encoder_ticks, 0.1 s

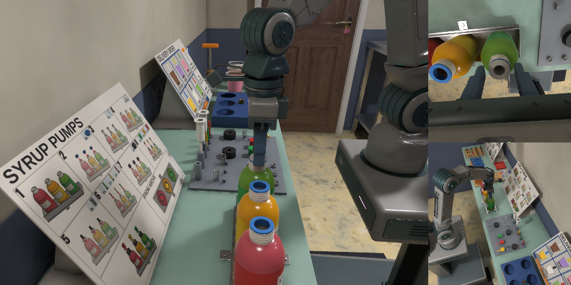R joints -11 15 23 110 -6 56 37, 437 250 980, 0 1 -100, -1 -100 -1, 44. Torso joints 455. Camera 471 777 1265, 9 -89 -45, -100 -10 0
1925,2214,2315,3295,1985,2688,2468,44,455

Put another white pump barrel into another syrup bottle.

1927,2210,2315,3291,1987,2695,2465,44,455
